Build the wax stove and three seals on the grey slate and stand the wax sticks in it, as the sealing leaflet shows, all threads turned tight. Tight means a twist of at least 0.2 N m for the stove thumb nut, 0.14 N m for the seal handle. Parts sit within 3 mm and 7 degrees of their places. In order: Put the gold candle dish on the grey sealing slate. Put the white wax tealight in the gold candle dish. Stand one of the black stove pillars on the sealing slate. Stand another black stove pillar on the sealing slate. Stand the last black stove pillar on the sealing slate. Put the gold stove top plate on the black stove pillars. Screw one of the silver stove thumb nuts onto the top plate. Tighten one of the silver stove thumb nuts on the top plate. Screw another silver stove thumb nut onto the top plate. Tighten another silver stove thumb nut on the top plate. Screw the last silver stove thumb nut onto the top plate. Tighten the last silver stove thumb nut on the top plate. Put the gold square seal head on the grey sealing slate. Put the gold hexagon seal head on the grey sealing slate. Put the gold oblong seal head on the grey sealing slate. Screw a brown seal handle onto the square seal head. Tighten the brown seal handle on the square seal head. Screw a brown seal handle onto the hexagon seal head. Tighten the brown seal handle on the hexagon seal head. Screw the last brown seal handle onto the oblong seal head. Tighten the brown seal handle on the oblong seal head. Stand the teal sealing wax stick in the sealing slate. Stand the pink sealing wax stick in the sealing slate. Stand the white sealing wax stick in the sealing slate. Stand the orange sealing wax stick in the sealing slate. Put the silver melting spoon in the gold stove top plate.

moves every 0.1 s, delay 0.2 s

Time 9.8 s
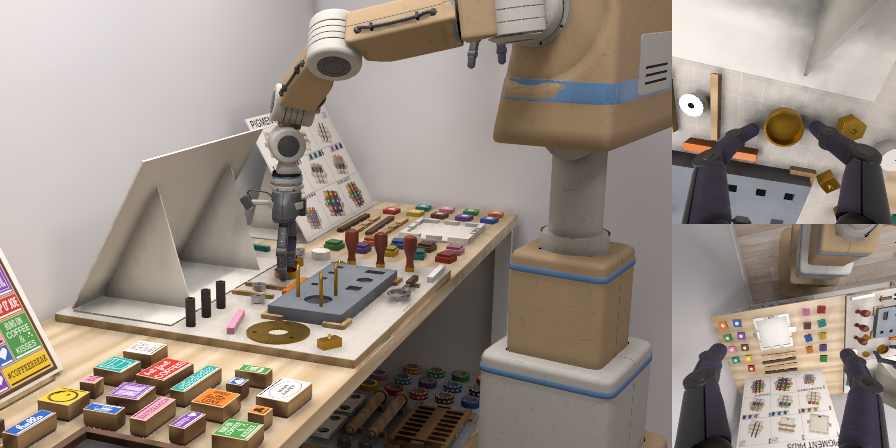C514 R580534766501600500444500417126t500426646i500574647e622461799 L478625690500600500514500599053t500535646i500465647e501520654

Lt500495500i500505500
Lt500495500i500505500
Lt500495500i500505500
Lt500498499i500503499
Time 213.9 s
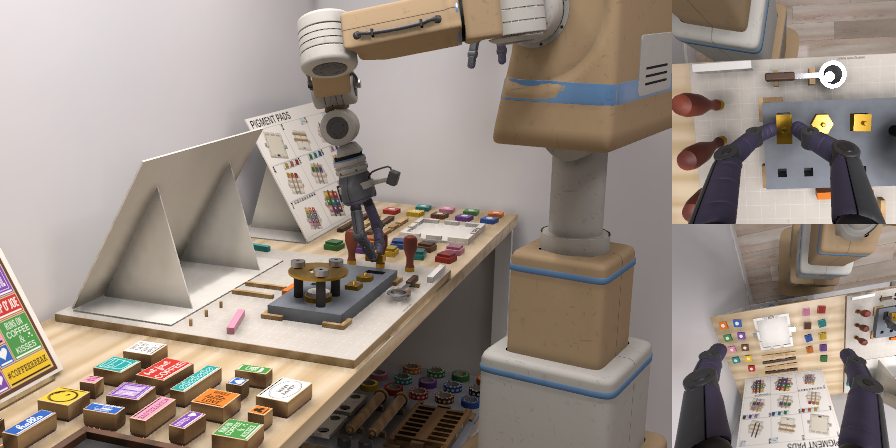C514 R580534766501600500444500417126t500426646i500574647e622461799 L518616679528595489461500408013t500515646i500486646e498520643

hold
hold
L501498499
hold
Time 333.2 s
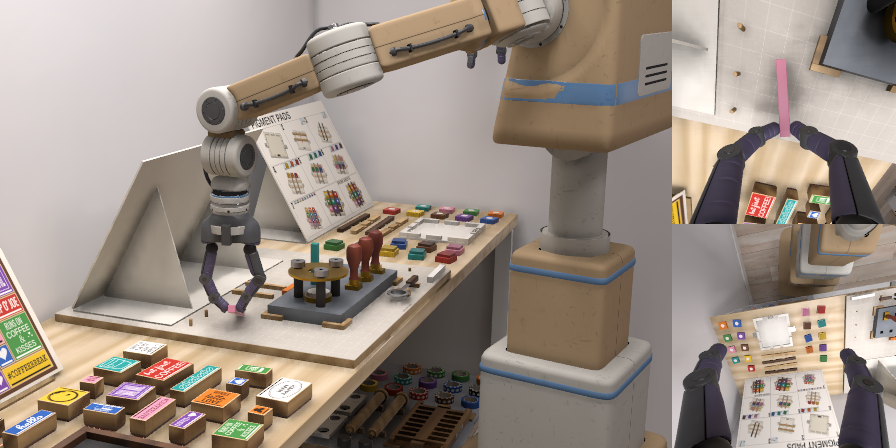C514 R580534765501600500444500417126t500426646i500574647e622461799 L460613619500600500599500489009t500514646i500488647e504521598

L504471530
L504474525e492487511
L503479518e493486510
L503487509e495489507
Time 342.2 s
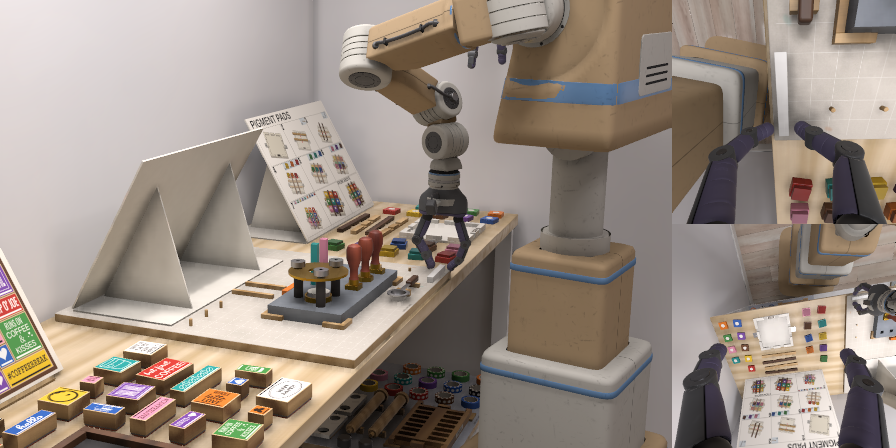C514 R580534766501600500444500417126t500426646i500574647e622461799 L551626700500600500407500536022t500520646i500481646e515527674

Lt500495500i500505500
hold
Lt500495500i500505500
Lt500494499i500505500
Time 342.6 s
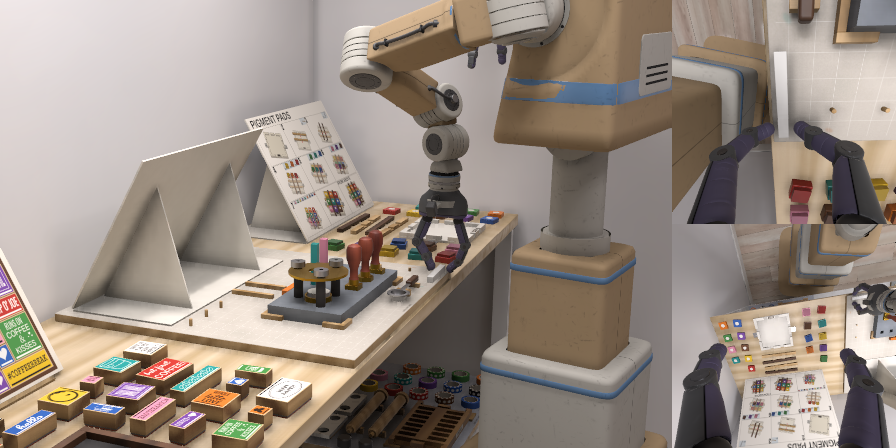C514 R580534766501600500444500417126t500426646i500574647e622461799 L551626700499600500407499536017t500518647i500485647e515527675

Lt500493499i500505500
Li500505500
Lt500494500i500505500
Lt500498499i500502499
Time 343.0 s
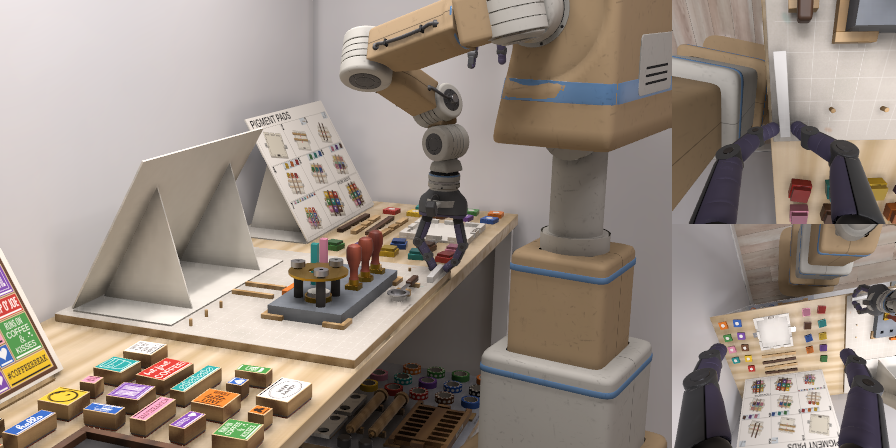C514 R581534766501600500444500417126t500426646i500574647e622461799 L551626700499600500407499536010t500514647i500488647e515527675

L501500498
L500493497
L499483495
L497472490
L496466485
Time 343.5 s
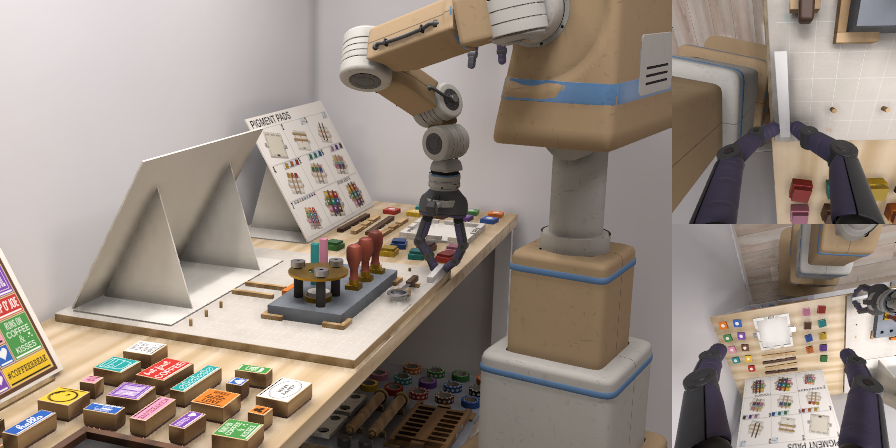C514 R580534766501600500444500417126t500426646i500574647e622461799 L551624699500600500407500536010t500514646i500488647e514525674

L493467479
L491470474
L490472471
L490473472
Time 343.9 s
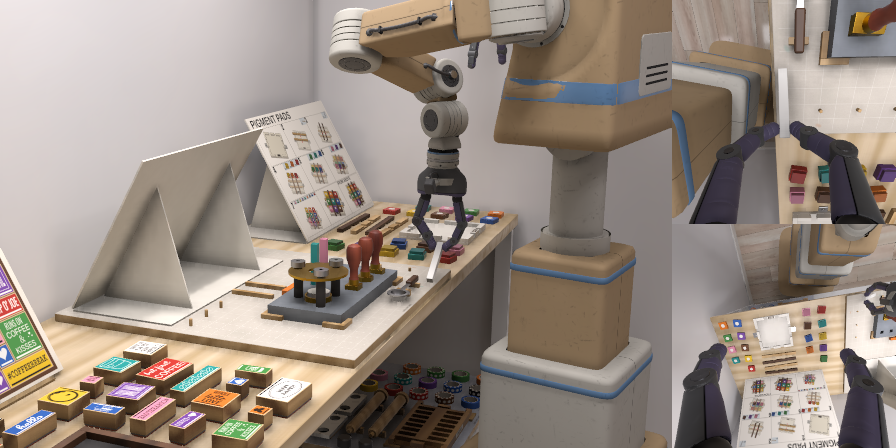C514 R580534766501600500444500417126t500426646i500574647e622461799 L548610691500600501407499536010t500514646i500488647e507516669

L492477478e488477483
L496484487e494479492
L499491493e498487497
Lt500499500e499495499
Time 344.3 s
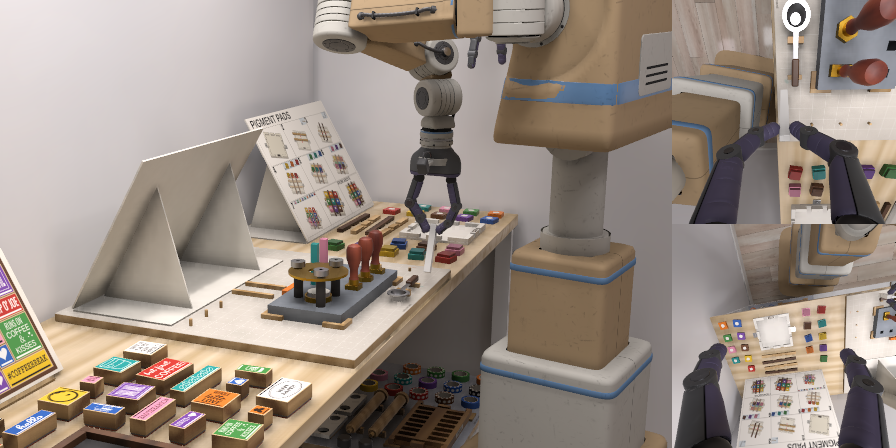C514 R580534766501600500444500417126t500426646i500574647e622461799 L545601683500600501407499536009t500514646i500488647e503507663

hold
hold
L501491500t500498499i500504499
L500481499500499500500t500495498i500508497
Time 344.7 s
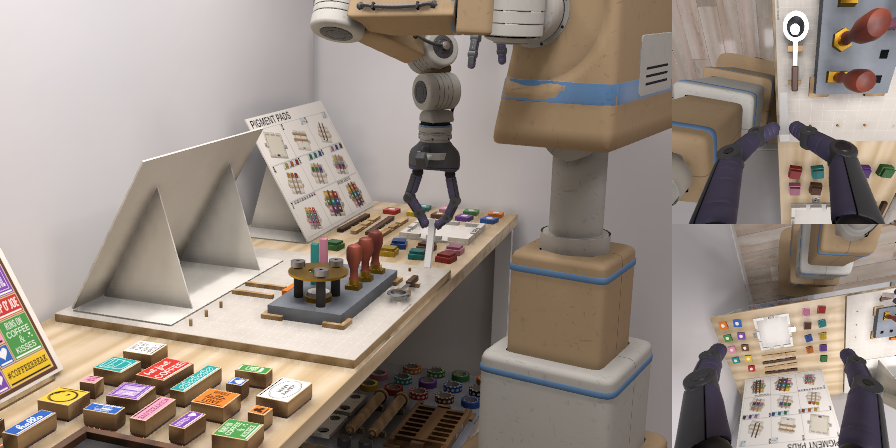C514 R580534766501600500444500417126t500426646i500574647e622461799 L545601682500600500407500536009t500514646i500488646e503506663

L496467499500496501500t500493497i500511496
L490457500500490502500t500493497e500449489
L479455501502479503500t500493497i500510496e503445480
L469461502503469505500
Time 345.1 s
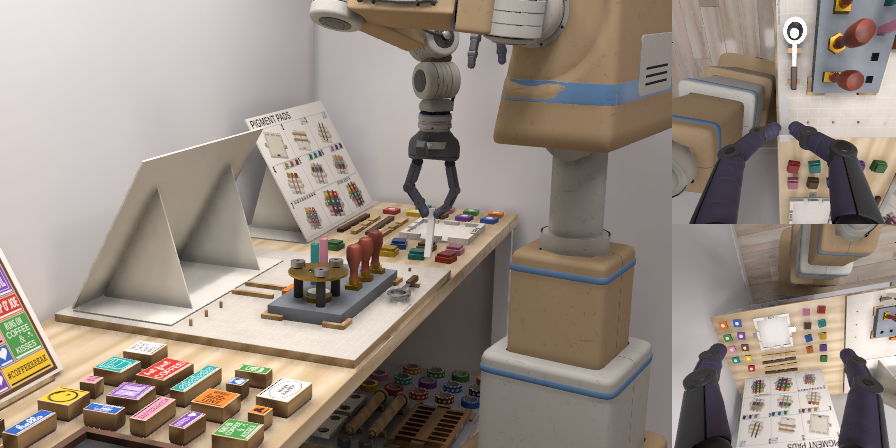C514 R580534766501600500444500417126t500426646i500574647e622461799 L543591682499600501405499532006t500513646i500490646e503494661

L460473502505460506500
L453485502507454506500
L451493501510451506500
L454496498511451506500
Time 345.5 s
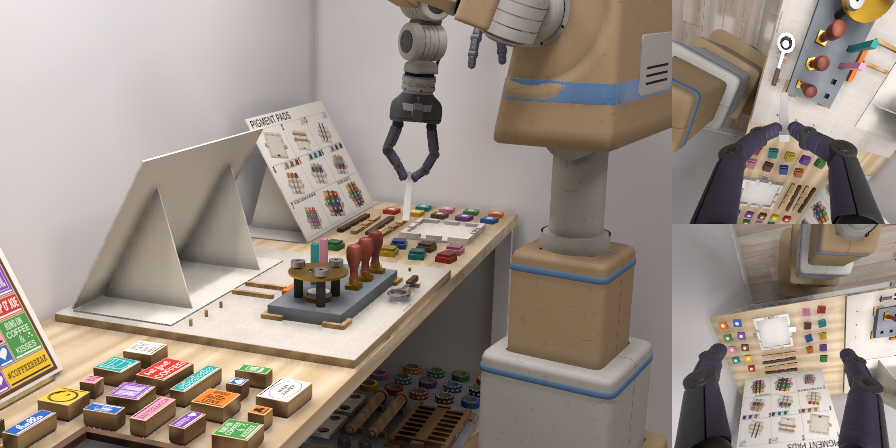C514 R580534766501600500444500417126t500426646i500574647e622461799 L527577684489599505403491476004t500512645i500491646e502482648

L460496492512453506500e495501474
L470498486512458505500e497501477
L481503483510468504500
L488512482508476503500
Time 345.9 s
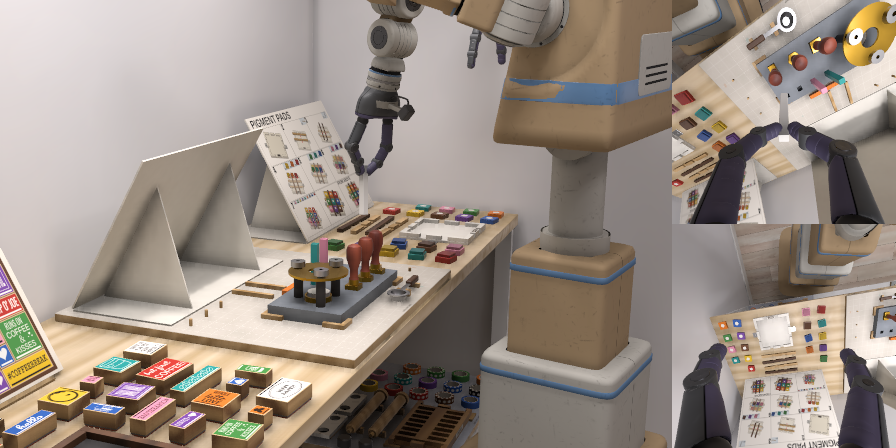C514 R580534766501600500444500417126t500426646i500574647e622461799 L511576683479597510434493425004t500512645i500491646e499482637

L490527487505485502500
L488538494503490501500
L488539499502495500500
L491532501
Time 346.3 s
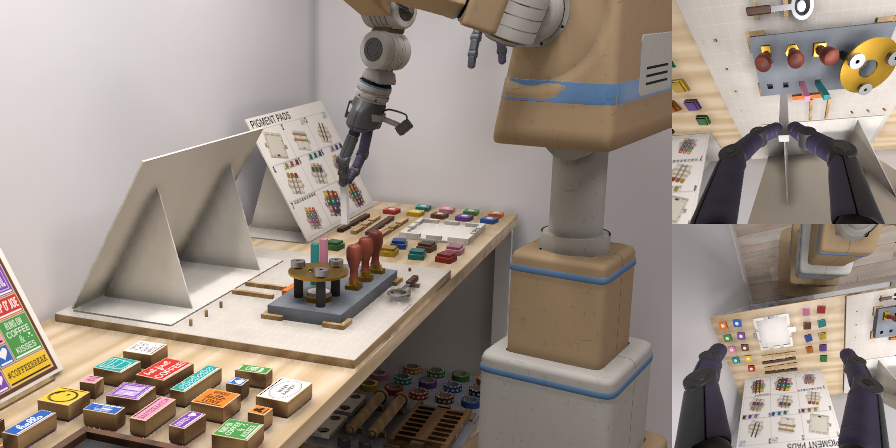C514 R580534766501600500444500417126t500426646i500574647e622461799 L504587677473596511462500407004t500512645i500491646e497492633

L495524502
L498517501500500501500
L500510501
L501507500
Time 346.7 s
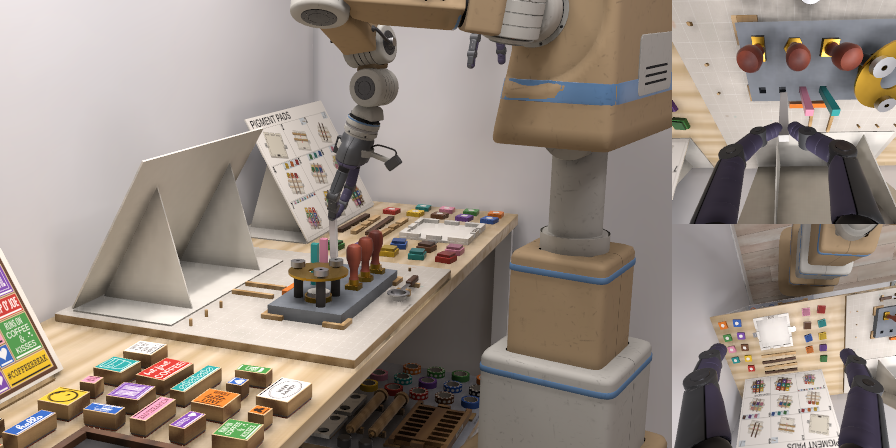C514 R580534766501600500444500417126t500426646i500574647e622461799 L500597677473596512463501407004t500512645i500491646e495501632

hold
hold
hold
hold
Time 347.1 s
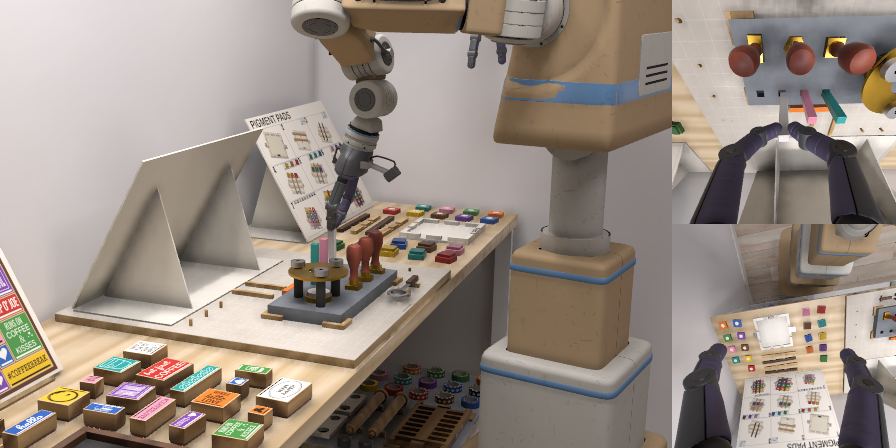C514 R580534766501600500444500417126t500426646i500574647e622461799 L500600677472595511464501407004t500512645i500491646e495503633

hold
L502498501
hold
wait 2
L502501500501501502500
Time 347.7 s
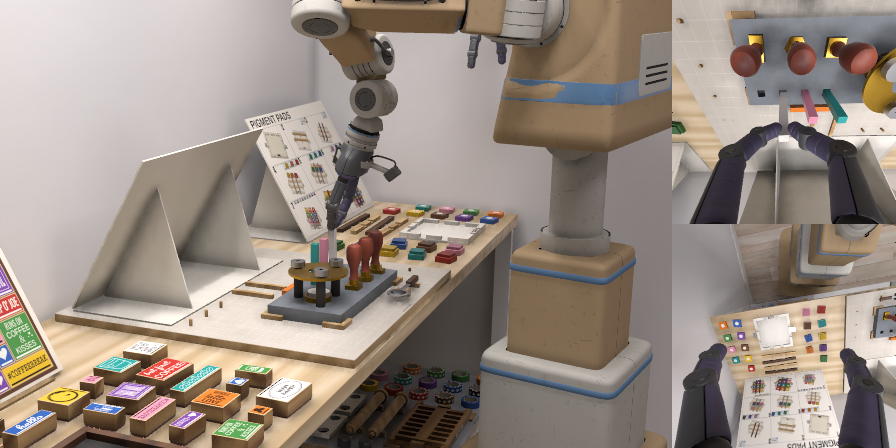C514 R580534766501600500444500417126t500426646i500574647e622461799 L500600678472595512463501407004t500512645i500491646e495503633

L502503501502502503500
L502504501
L501504500501501501500
L501503500
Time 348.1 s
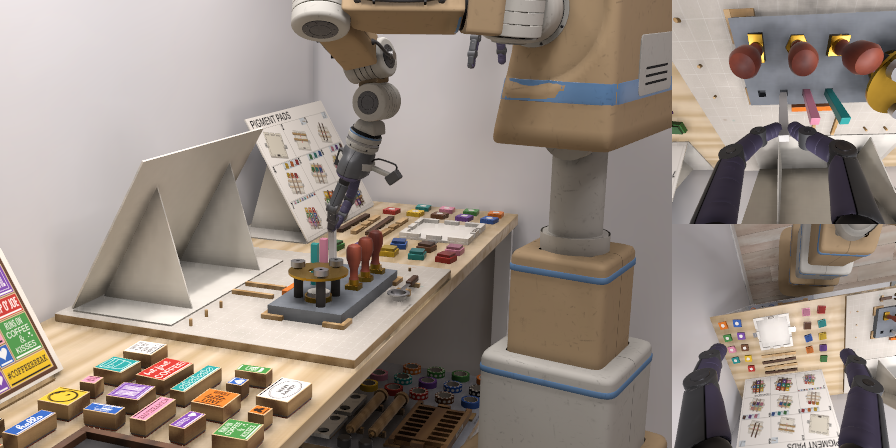C514 R580534766501600500444500417126t500426646i500574647e622461799 L501602678470594514462501408004t500512645i500491646e495504633

L501503499
L501504499
L501505499
L502505500
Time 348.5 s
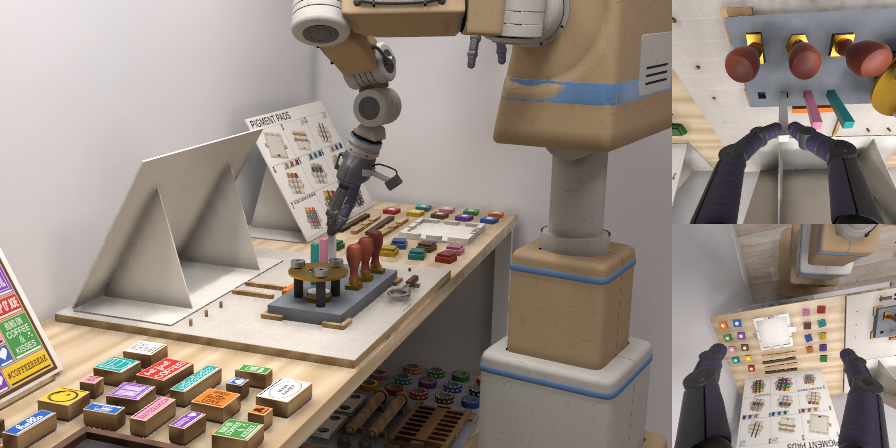C514 R580534766501600500444500417126t500426646i500574647e622461799 L500603678470594514461501408004t500512645i500491646e495506633

L501507500
L501507500
L501505499
L502503499
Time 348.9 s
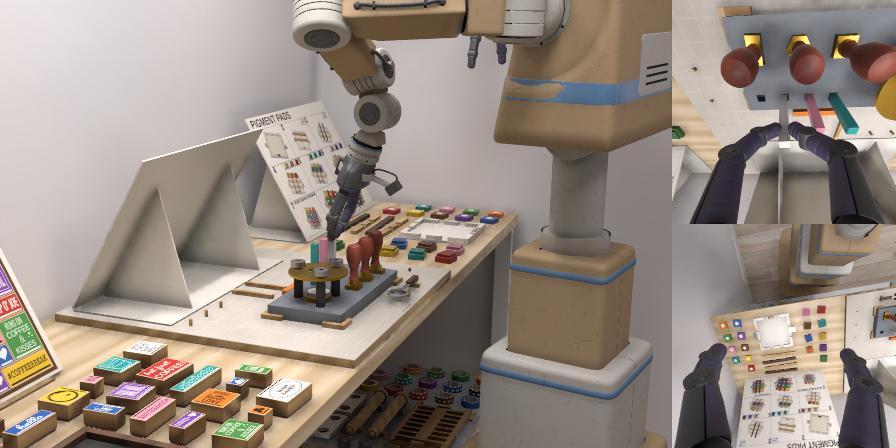C514 R580534766501600500444500417126t500426646i500574647e622461799 L500606678470594514461501408005t500512645i500491646e495508633

hold
hold
L501499500
L501498500
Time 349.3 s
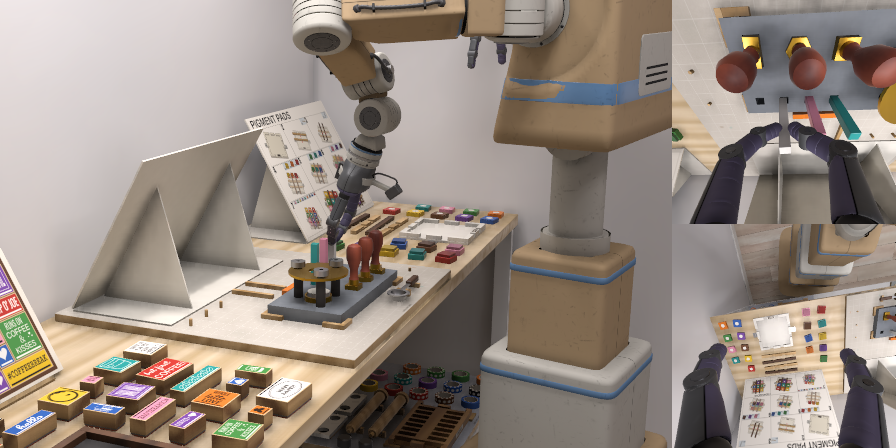C514 R580534766501600500444500417126t500426646i500574647e622461799 L501607678470594514461501408004t500512645i500491646e495509633

L501494500
L501489500
L501484500
L501483499
L501486500
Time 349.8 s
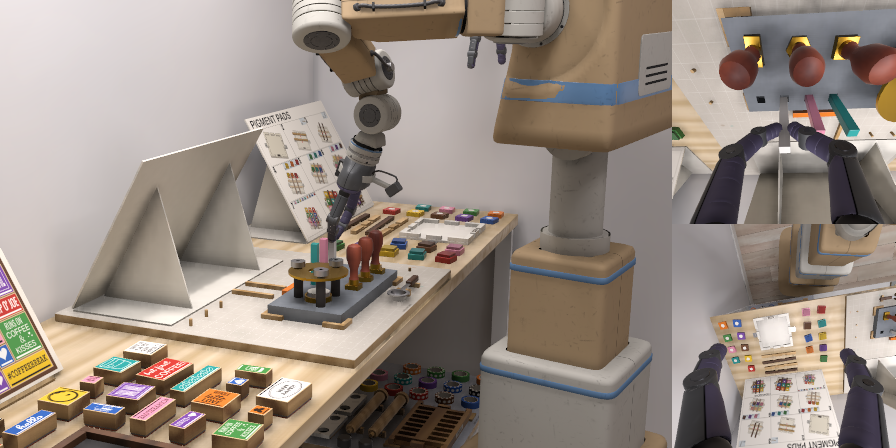C514 R580534766501600500444500417126t500426646i500574647e622461799 L501603678470594514461502408005t500512645i500491646e495506633

L501491500
L501496500
L501501499i500511495
hold
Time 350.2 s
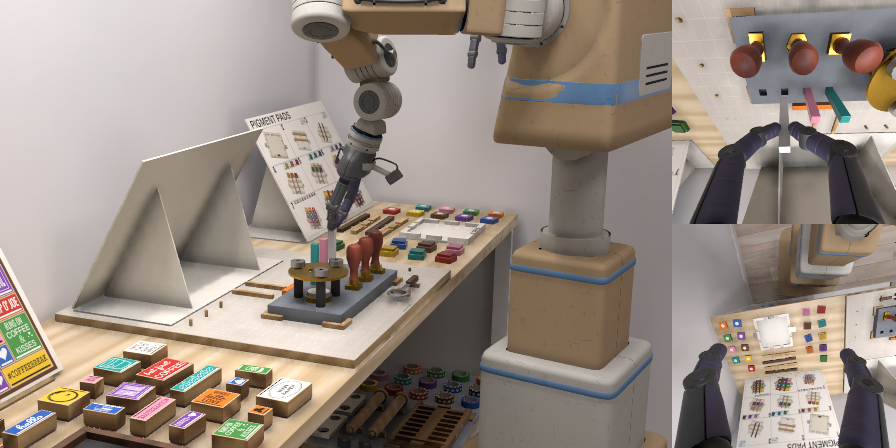C514 R580534766501600500444500417126t500426646i500574647e622461799 L501600678470594514461502408006t500513645i500490646e495504633

hold
L501499500
hold
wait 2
L501506500499501500500
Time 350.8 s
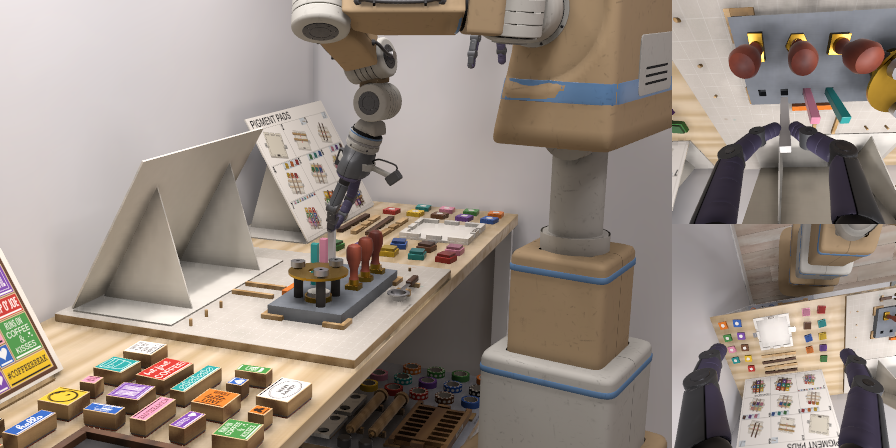C514 R580534766501600500444500417126t500426646i500574647e622461799 L501601678470594514461502408007t500513646i500490646e495504633

L501512500
L502511500499501500500
L502506500
L501504500
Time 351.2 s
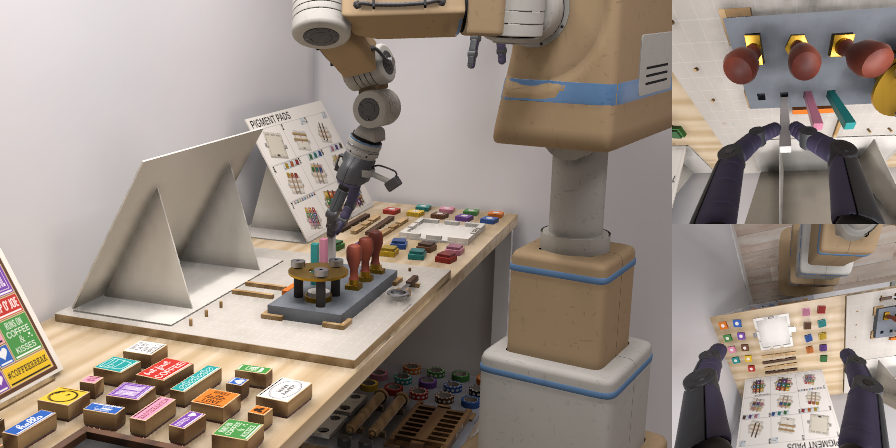C514 R580534766501600500444500417126t500426646i500574647e622461799 L501605678470595513460500408007t500513646i500490646e495507633

L501503500
L501503500
L501504500
L501505499
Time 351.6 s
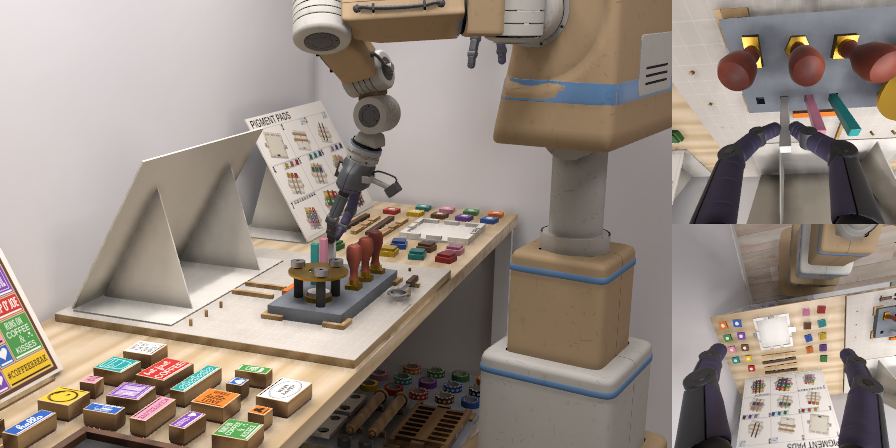C514 R580534766501600500444500417126t500426646i500574647e622461799 L501607678470594513460500408007t500513646i500490646e495509634

L501505499
L501505500
L502504500
hold
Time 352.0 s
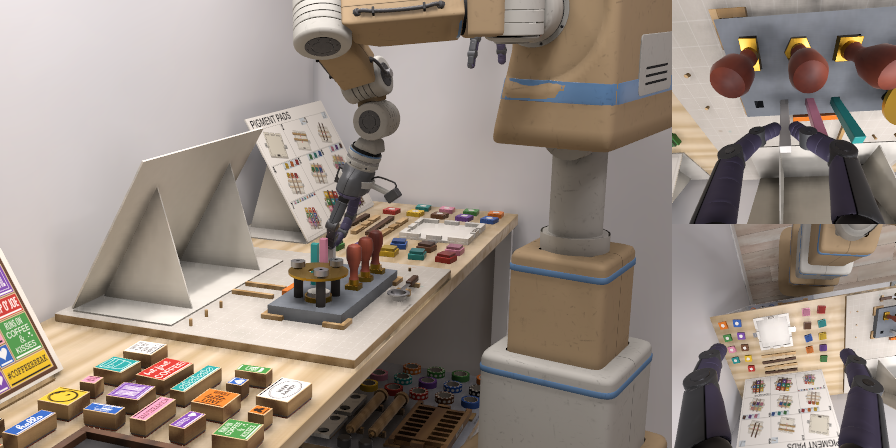C514 R580534766501600500444500417126t500426646i500574647e622461799 L500609678470595513460500408007t500513646i500490646e495511634

L501500499
hold
hold
hold
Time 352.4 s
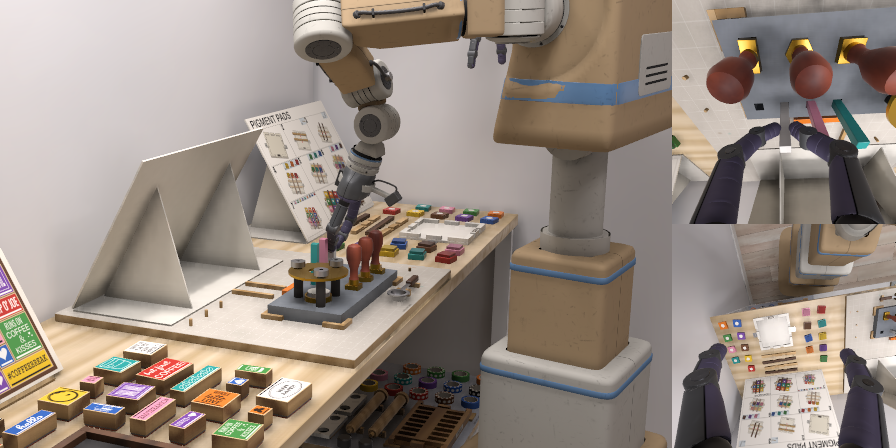C514 R580534766501600500444500417126t500426646i500574647e622461799 L501610678470594513460500408007t500513646i500490646e496512633

L501498500500501500500t500495498i500509496
L501498500500502500500t500498500i500503499
Lt500501500i500499500
L501497500t500503500i500497500
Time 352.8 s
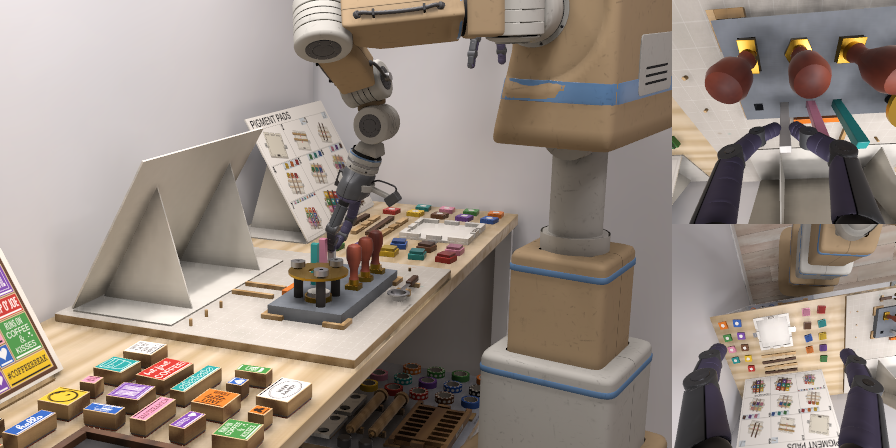C514 R580534766501600500444500417126t500426646i500574647e622461799 L501610678470595514459500409009t500514646i500489646e496512633

L501492500t500504500i500496500
L501487500t500503500
L501480499500499500500t500501500i500496500
L501475499e499480501
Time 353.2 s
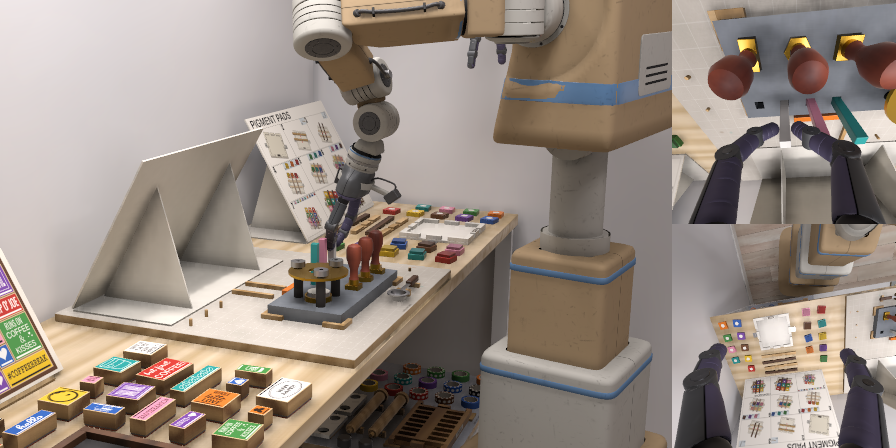C514 R580534766501600500444500417126t500426646i500574647e622461799 L501607678470595514458500409016t500518646i500485647e495510633

L502478499500499500500
L502485500
L501492500500499500500i500499500
hold
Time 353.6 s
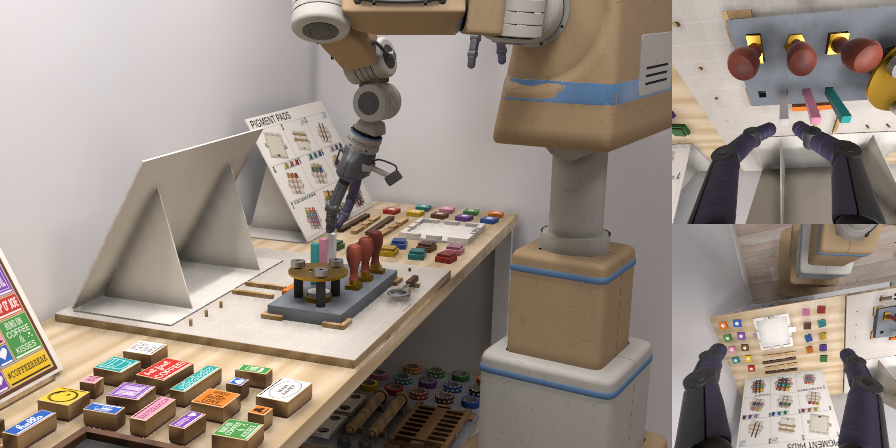C514 R580534766501600500444500417126t500426646i500574647e622461799 L501600678470594514460501409018t500518646i500483647e495503633

hold
L501499500
L500499500t500506500i500494500
L496500497499500498500t500518500i500482500
L492500495498500495500t500529500i500471500
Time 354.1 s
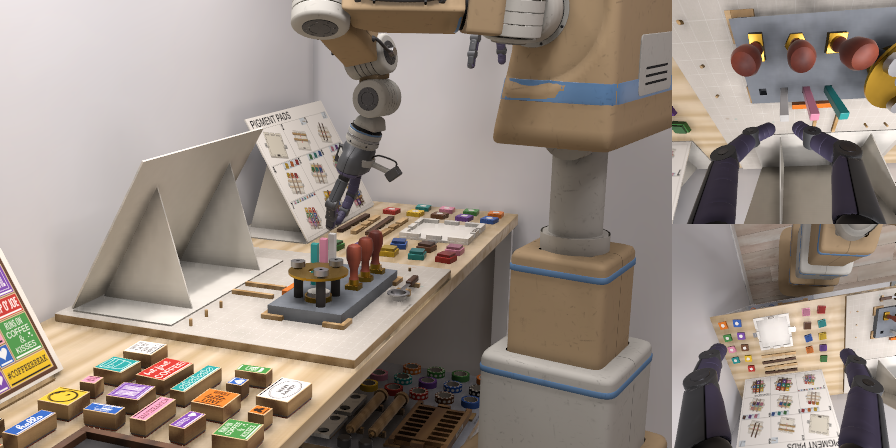C514 R580534766501600500444500417126t500426646i500574647e622461799 L500599678471595514460501408024t500521646i500480647e495503633

L487500493497500493500t500535500i500465500
L485501492497499492500
L484502492497499492500i500485499
L484503492497499492500
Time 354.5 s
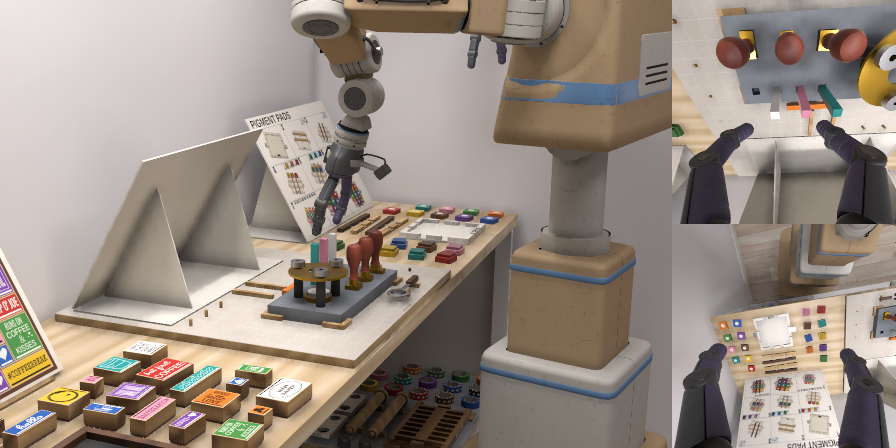C514 R580534766501600500444500417126t500426646i500574647e622461799 L496600676479597510461501408091t500555647i500447647e495503627

L485504492497499493500
L486506492497500493500
L487508493497500494500
L488509493497499494500
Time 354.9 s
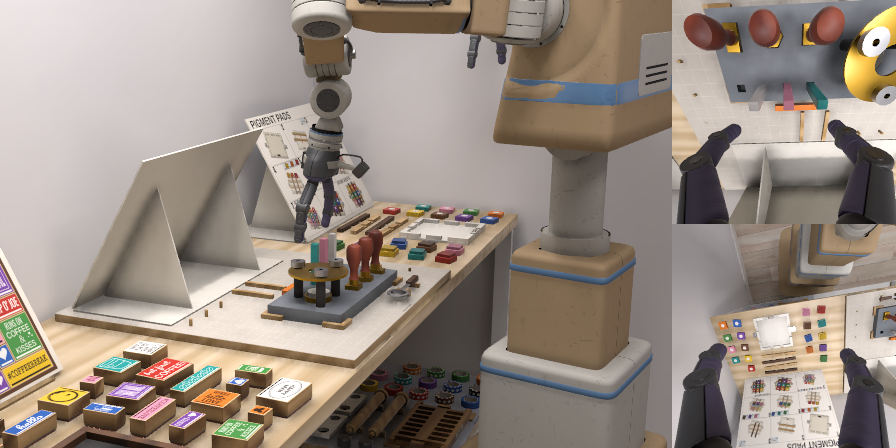C514 R580534766501600500444500417126t500426646i500574647e622461799 L488603672491599505461501408100t500559646i500442646e495503624

L490511494497499495500
L491513495498500496500
L494514496499500497500
L495515497499500498500
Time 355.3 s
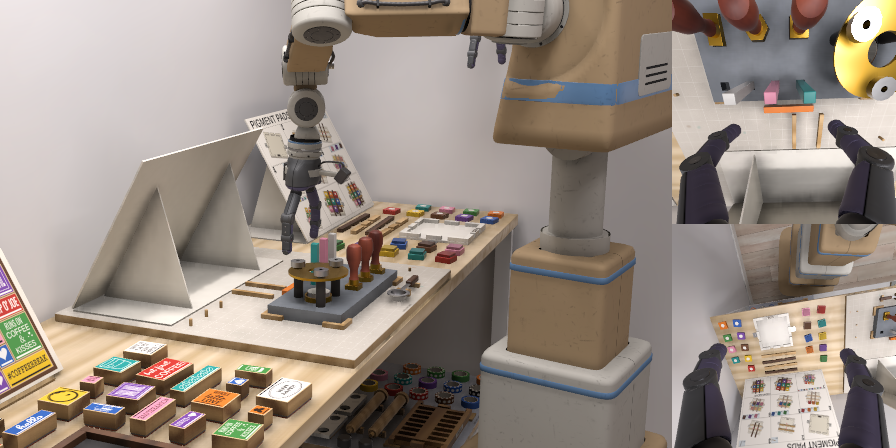C514 R580534766501600500444500417126t500426646i500574647e622461799 L484609670498600501462500407101t500559646i500442646e495506626

L498516498
L499516499
L501515499500500500500
L502513499e500507509
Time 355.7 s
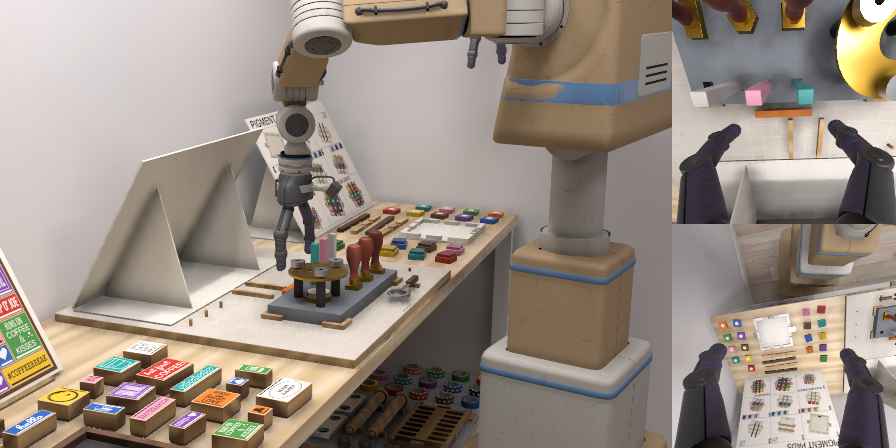C514 R580534766501600500444500417126t500426646i500574647e622461799 L483615669500600500462500407101t500559646i500442646e495511628

L501510500
L501506500
L501502500
L502500500
